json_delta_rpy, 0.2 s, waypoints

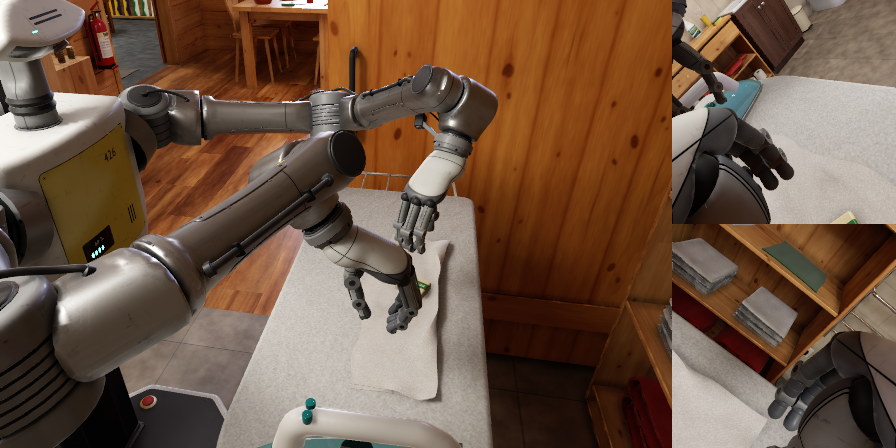R 618 -128 1025, 2 0 -100, 100 3 2, 22, tips 15 32 134, 25 70 136, 7 69 136, -11 70 132. L 660 102 1009, 0 0 -100, 45 89 0, 57, tips 13 -14 134, 25 -87 135, 6 -88 135, -12 -88 132. Camera 661 -646 1496, -16 83 -54, 98 19 -1

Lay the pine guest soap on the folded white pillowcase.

{"done": true}
